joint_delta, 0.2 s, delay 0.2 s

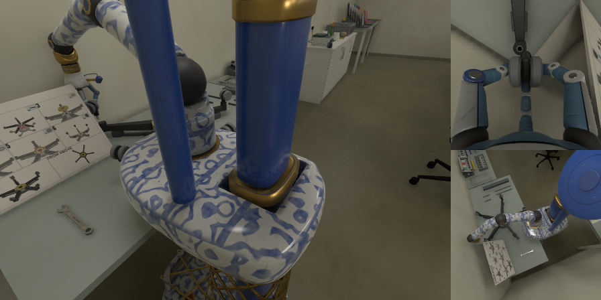R joints 8 58 15 57 -15 66 -91, 673 -15 931, 0 -1 -100, -11 99 -1, 34, tips 0 -32 145, 26 17 145, -10 6 144. Torso joints 576. Base. Camera -326 361 1296, 49 -66 -56, -81 -58 -3

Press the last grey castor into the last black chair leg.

R501507501501498492491485t500528487i471473478m518491488 B500500500
